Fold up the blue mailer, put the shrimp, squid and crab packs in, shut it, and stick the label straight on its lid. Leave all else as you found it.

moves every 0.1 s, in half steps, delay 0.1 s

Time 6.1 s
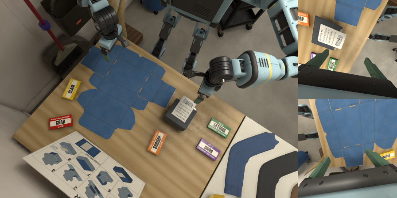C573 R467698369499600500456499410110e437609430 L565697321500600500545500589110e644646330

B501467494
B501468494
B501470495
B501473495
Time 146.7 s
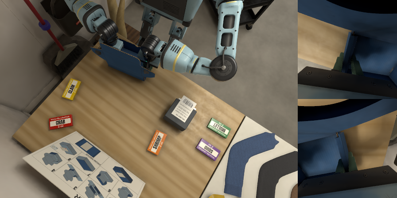C573 R463736385499600501408499540009e412687442 L509733363498600500409498541023e579664331

R499516503 L505496497
L505494497
L504496495500500496504
L503496496
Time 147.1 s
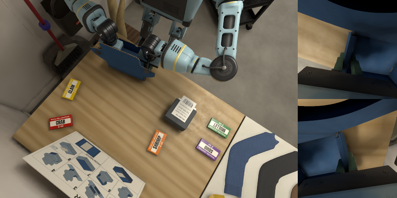C573 R463736384500600501408500540009e412687442 L510732363498600500409498541021e579664331

L503498496498498496504
L504498498
L504500498499500498504
L501500497
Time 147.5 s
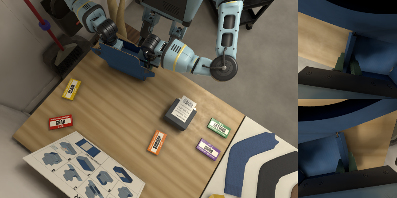C573 R463736384500600500408500540009e412687442 L510732363499600500409499540019e579664330

L501500497499500498504
hold
hold
L499500498499500498504
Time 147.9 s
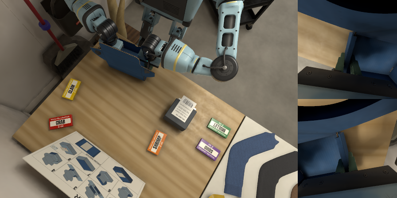C573 R463736384500600500408500540009e412687442 L510732363499600500409499541017e579664330

hold
hold
L501500497499500498490
L501498497
L500498500499500498493
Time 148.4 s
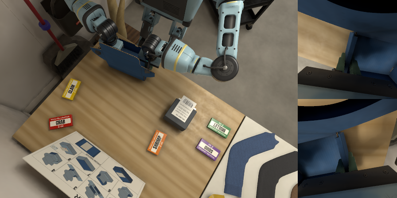C573 R463736384500600501408500540009e412687442 L511732363499600500409499541012e580663330

L496498502499500498495
L496498502500500500495
L496500502500500500495
hold
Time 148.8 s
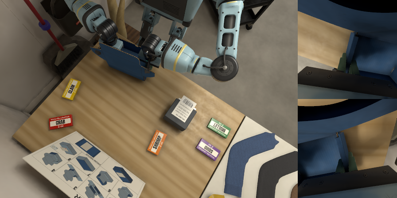C573 R463736384500600501408500540009e412687442 L511731363500600499409501541009e579663330

hold
hold
L497500499500500500500
L497500499499500498500
L499500498498500496500
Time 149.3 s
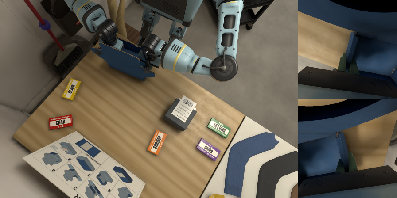C573 R463736384500600501408500540009e412687442 L511732363501600499409501541008e579663330

L500500500500500496500
hold
L502502499
L501506497
L501508497
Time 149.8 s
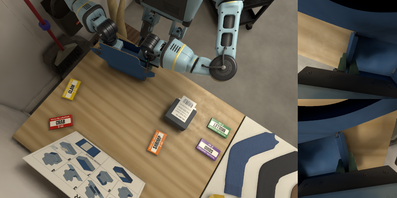C573 R463736384500600501408500540009e412687442 L511732363502600498409502541008e578663330

L499510498
L499512498
L499514498
L499516498
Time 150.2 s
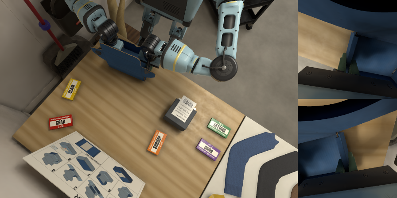C573 R463736384499600501408499540009e412686442 L511732363501600499409502541008e579664331

hold
hold
R499508503502500499514 L499510498499498498514
R498500501502500499511 L497504499501498502510
R497490499 L496498502501500502500
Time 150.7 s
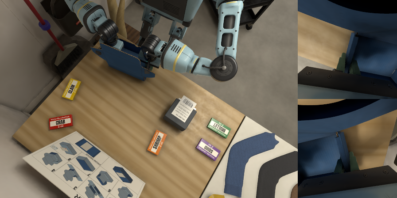C573 R463737385499600502408499540020e412687442 L511733363500600499408501540019e579665331

R499482498 L498488501
R501482502e494488494 L503488501
R500484500500498500497 L502492499
R500490500500498500496 L500496500
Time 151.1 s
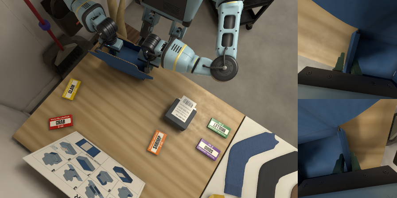C573 R463733384499600501408499540017e411685441 L511731363500600499409500540018e579663330

R500498500500500500500
R500500500500500500503
hold
hold
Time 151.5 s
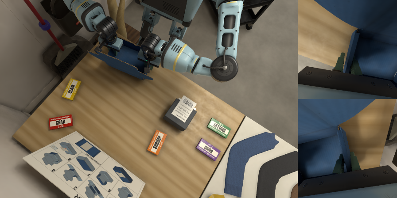C573 R463732384499600501408499539019e411685440 L511730363500600499409500541018e579663330

hold
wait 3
R501502502 L501502502
hold
L501502502
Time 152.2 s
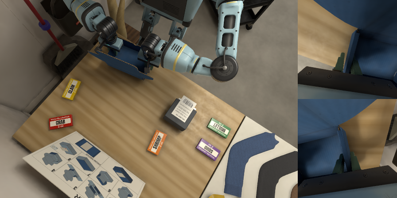C573 R463732385499600501408499539020e411685440 L511730363500600499409500540018e579663330

hold
hold
R500506500 L500504500
R500512500 L500506500
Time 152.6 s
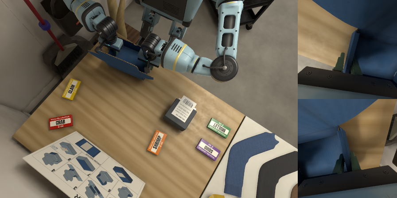C573 R463733385499600501408499539020e411685441 L511731363500600499409500541018e579663330

R501514502 L500510500
R501514502 L500510500e499498498
R500514500 L501508502
R500512500 L500504500
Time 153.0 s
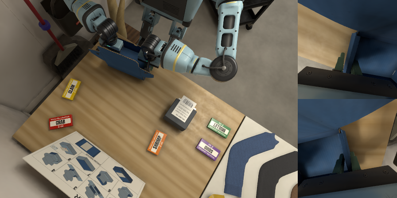C573 R463735385499600501408499539020e411686441 L511732363500600499409500541018e579664330

R500508500
R500506500
hold
hold
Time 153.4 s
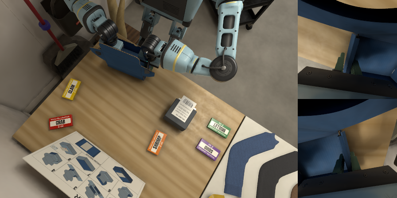C573 R463737385499600501408499539020e411686441 L511733363500600499409500541018e579664330

hold
L496502502500498500500
L493504504500496500500
L495504503500496500500
hold
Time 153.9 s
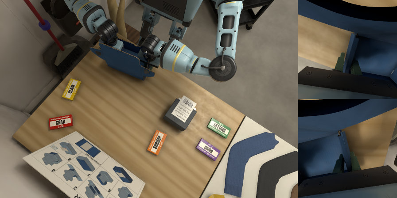C573 R463737385499600501408499539020e411686442 L510733363500600499408500539018e578664331

hold
L500500500500500500481
hold
hold
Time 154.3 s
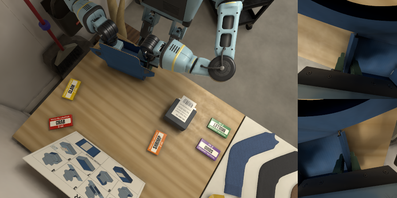C573 R463737385499600501408499539020e411686441 L510733363500600499408500538011e578664331

hold
R500502500498500501500
R498502496489500504500
R496502493480500509500
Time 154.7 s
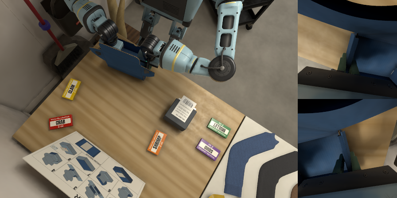C573 R463737385499600500408499539020e411686442 L510733363500600499408500539008e578664331

R495500491476500511500
R495500491474498510500
R495500491474498510500
R494500489474500512500
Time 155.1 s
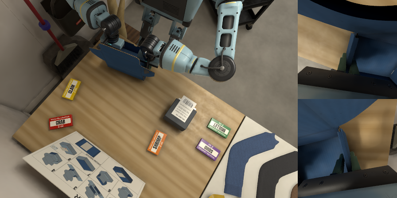C573 R462737383492598481408499539019e410687446 L510733363500600499408500538008e578664331

R494498489474500512500
R495498491474498512500
R493498492474498512500e496500518
R495498491476500511500
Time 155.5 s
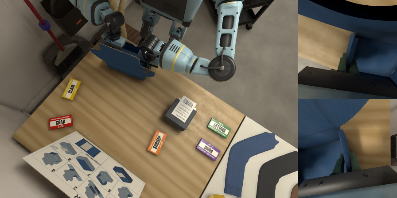C573 R461737380483590461408499538019e410688451 L510733363500600499408500538008e578664331

R497498495485500506500
hold
R498502501
hold
R498502501500500500481
